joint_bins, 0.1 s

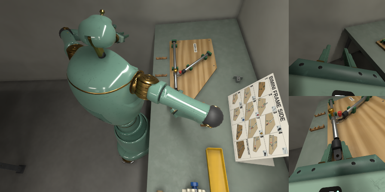R joints 62 87 -131 132 -64 -48 -39, 289 -280 25, 77 44 -46, 48 -87 -2, 29. L joints 78 69 -101 123 17 -66 -74, 536 321 131, 89 5 -45, -1 -99 -13, 41. Torso joints 372. Base. Camera -273 -547 1026, 37 38 -85, 54 -83 -14

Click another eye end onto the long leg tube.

128 128 128 127 125 128 130 0 128 128 128 128 128 128 128 94 128 128 128 128
